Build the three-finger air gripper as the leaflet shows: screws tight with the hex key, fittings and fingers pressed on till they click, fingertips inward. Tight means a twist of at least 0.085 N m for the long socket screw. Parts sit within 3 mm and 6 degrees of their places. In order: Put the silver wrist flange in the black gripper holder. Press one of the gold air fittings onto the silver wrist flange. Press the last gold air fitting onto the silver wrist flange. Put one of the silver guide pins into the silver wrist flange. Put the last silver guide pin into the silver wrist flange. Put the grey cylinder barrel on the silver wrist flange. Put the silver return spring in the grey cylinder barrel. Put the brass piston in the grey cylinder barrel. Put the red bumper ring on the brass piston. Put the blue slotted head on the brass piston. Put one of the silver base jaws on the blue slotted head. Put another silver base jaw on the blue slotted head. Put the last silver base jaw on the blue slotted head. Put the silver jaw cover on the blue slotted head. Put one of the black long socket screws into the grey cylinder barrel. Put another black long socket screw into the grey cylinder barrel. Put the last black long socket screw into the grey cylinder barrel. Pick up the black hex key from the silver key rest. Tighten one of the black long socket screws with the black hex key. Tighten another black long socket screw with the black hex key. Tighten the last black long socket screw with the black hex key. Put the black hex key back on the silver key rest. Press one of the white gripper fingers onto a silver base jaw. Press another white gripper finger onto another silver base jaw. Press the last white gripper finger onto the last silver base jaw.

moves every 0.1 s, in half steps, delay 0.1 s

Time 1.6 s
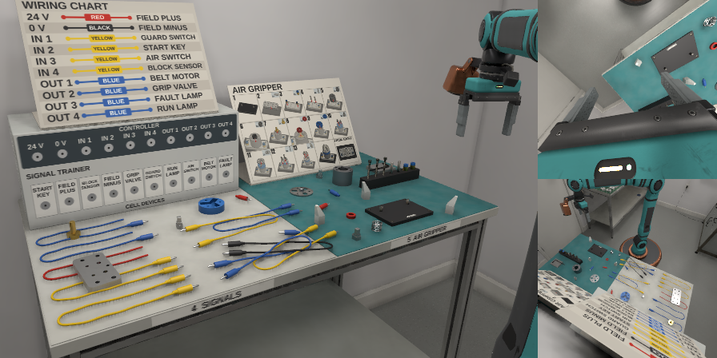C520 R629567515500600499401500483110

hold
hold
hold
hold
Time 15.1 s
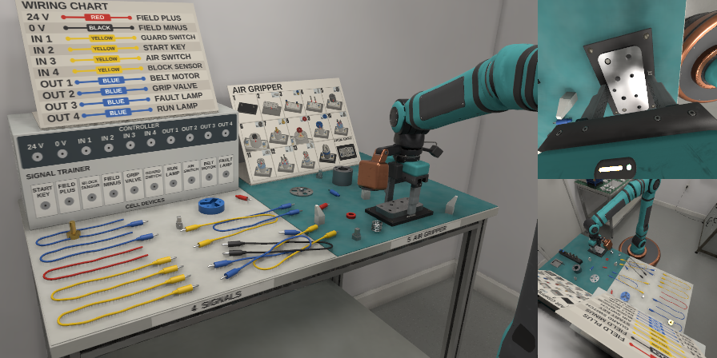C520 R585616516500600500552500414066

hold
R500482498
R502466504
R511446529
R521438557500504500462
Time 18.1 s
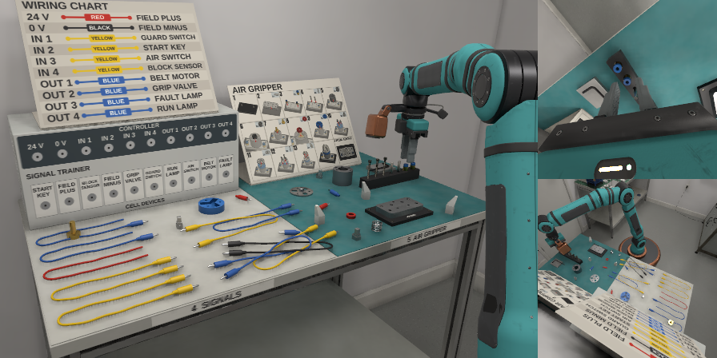C520 R606605578500600500519500402028

R498536498
R498526498
R498514498500500500478
R498504498
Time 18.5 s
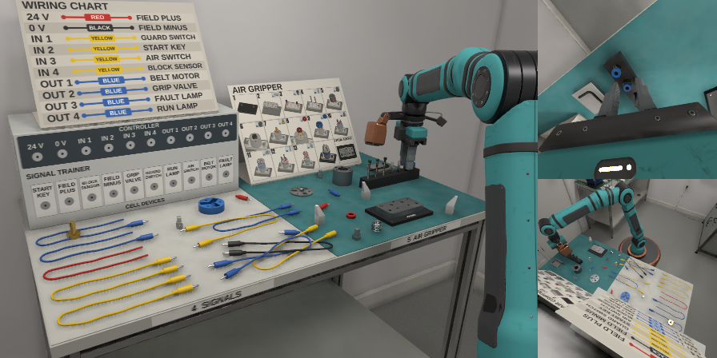C520 R606610578500600501519500402028

hold
hold
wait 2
R498484498
R498466498
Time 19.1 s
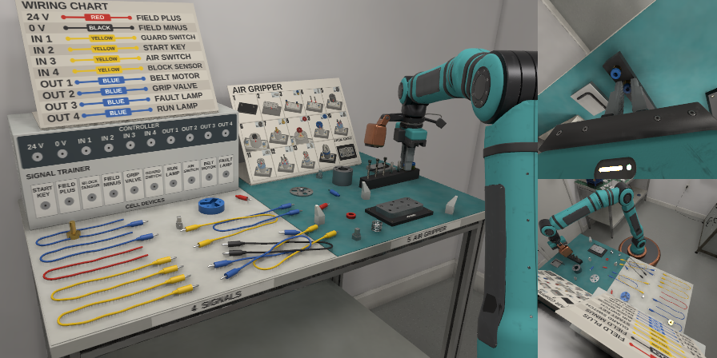C520 R606611578500600500519500402013

R496446492
R495438486
R495450488
hold
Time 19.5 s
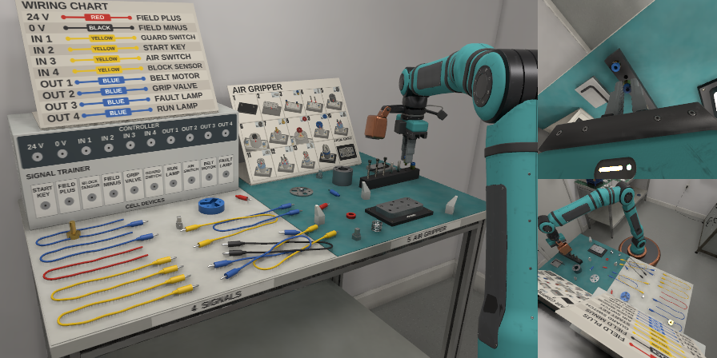C520 R605603577500600501519501402013

R498488496
hold
hold
R489480475
R478466451500504500500
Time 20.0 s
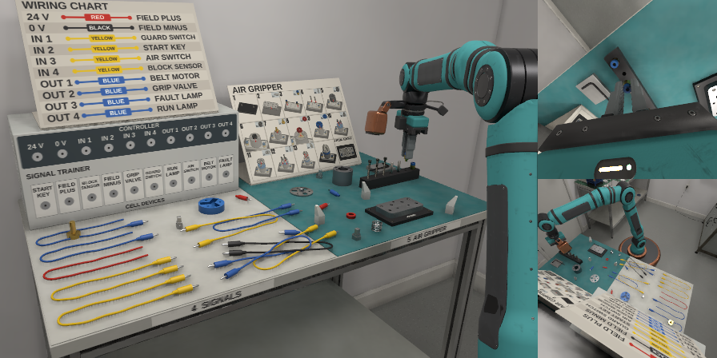C520 R605601577500600500519500402013

R464458414500518500500
R452462383500534500500
R443476361500542500500
R438486349500544500500
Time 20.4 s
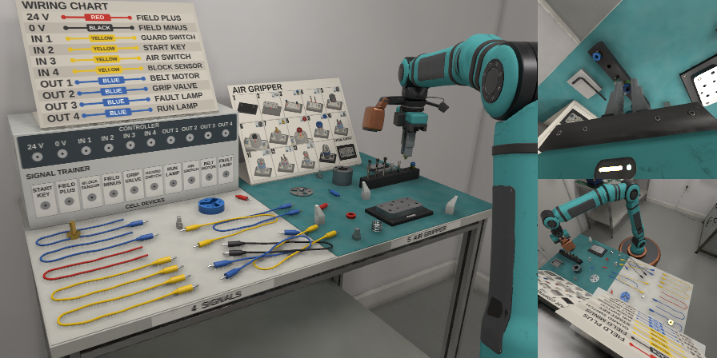C520 R599596563501600501508500400013

R436492343500540500500
R434496342500540502500
R434498342498540502500
R434502344498540502500
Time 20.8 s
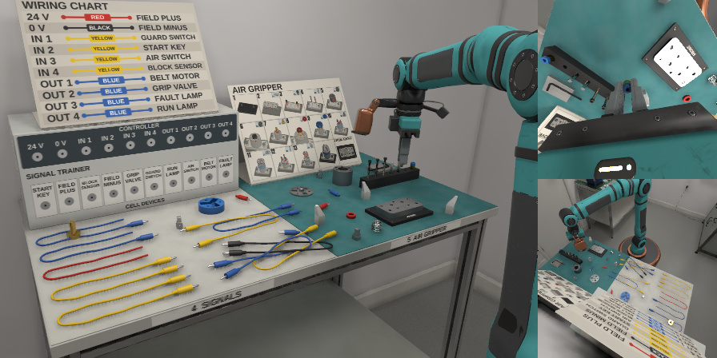C520 R590595542501600501487501401013

R437514353498540502500
R443528365500538502500
R456550392500528502500
R468566418
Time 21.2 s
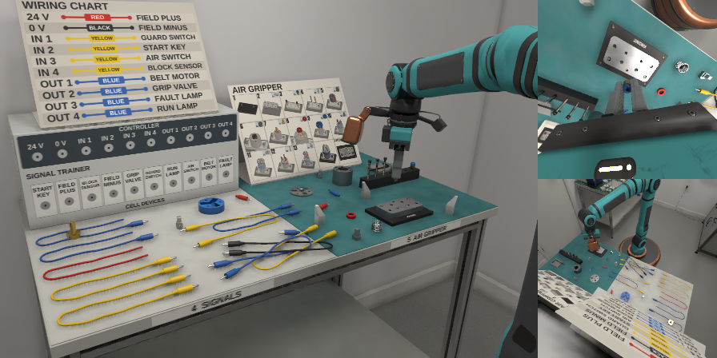C520 R579597515500600500463501407013

R480564451
R489550473
R497528490
hold
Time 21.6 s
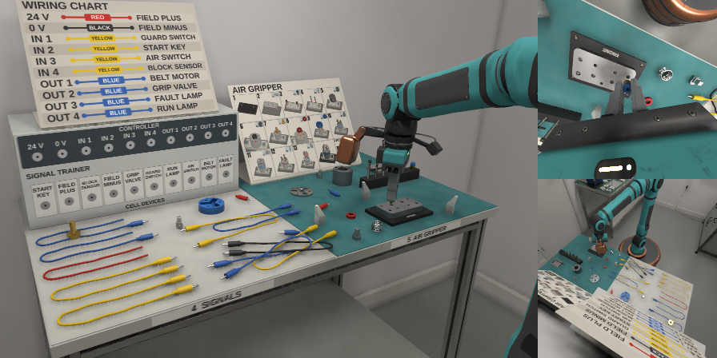C520 R576607507500600500459500409013

R500504498
hold
R500498498
hold
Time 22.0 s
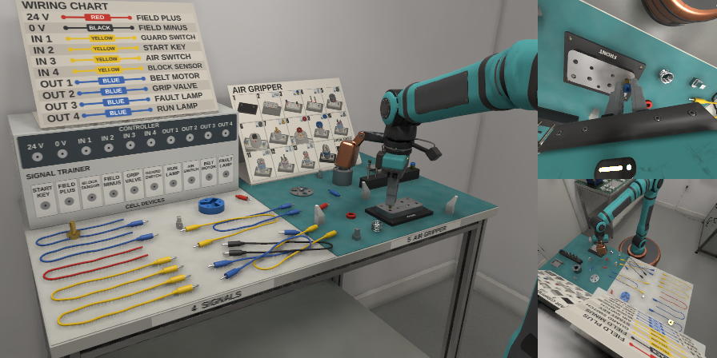C520 R576609507500600500459500409013

hold
hold
R502498500
hold
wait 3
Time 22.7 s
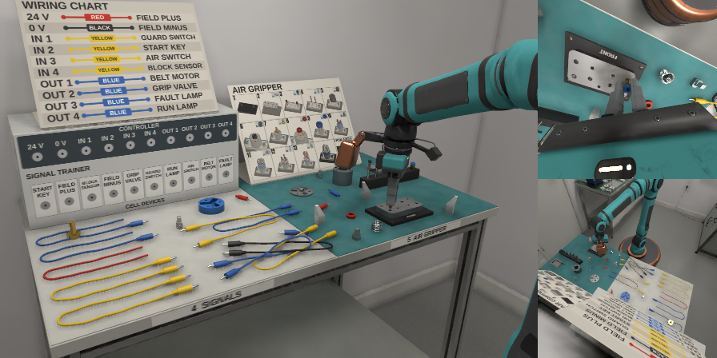C520 R576609507500600500459500409013

R500502498
R500504498
R500508498
R502508498
R502508498
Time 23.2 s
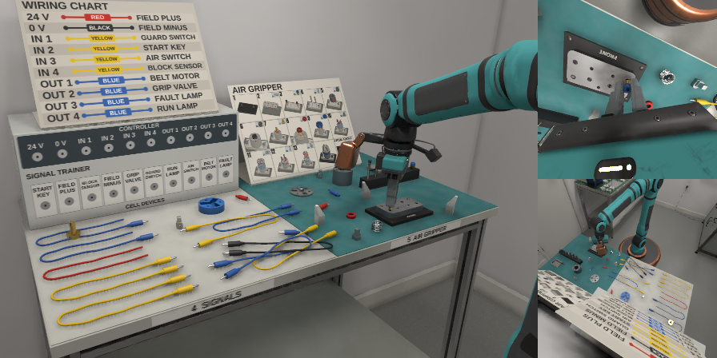C520 R576610507500600500459500409013

R502508498
hold
R500502498
hold
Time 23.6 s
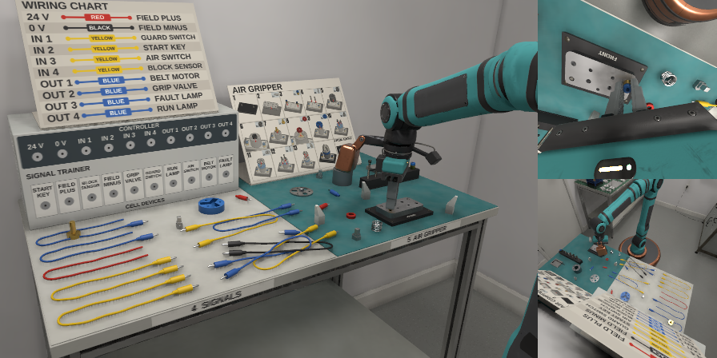C520 R576611507500600500459500409013

hold
R500500498
R500500498500500502500
R500504498
R500506498
R500508498
